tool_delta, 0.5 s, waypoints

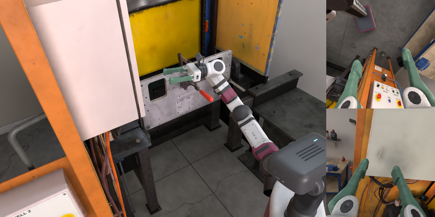R -19 559 886, -95 -9 -31, -31 1 95, 60. L 30 712 146, 0 100 0, -29 0 -96, 100. Camera 2164, -5 63 77, 100 8 0

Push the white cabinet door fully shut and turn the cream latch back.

done
